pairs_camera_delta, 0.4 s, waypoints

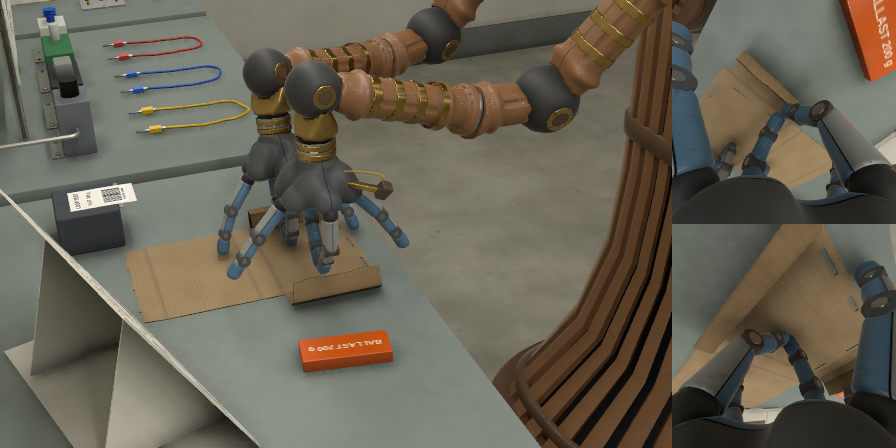R -82 18 1718, 12 96 25, 30 21 -93, 0, tips 0 -3 177, 117 0 176, 0 9 180, -117 0 176. L -22 57 1532, 4 88 47, 31 44 -84, 1, tips 0 9 177, 134 0 167, 1 -12 179, -138 0 164. Base. Camera 847, -4 -88 -47

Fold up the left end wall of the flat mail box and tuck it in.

R: position x=+1 y=+8 z=+3 rotation rx=+0.3 ry=+0.0 rz=+0.0 grip=+1 thumb thumb_x=+0 thumb_y=+19 thumb_z=-13 index index_x=-2 index_y=+0 index_z=+1 middle middle_x=+0 middle_y=-34 middle_z=-26 ring ring_x=+1 ring_y=+0 ring_z=+1 | L: position x=+3 y=+13 z=-4 rotation rx=-2.3 ry=+0.6 rz=-0.9 grip=+25 thumb thumb_x=+0 thumb_y=+13 thumb_z=+1 index index_x=+11 index_y=+0 index_z=-8 middle middle_x=-1 middle_y=-11 middle_z=+0 ring ring_x=-7 ring_y=+0 ring_z=-6 | base forward=+0 left=+0 turn_left=+0.0
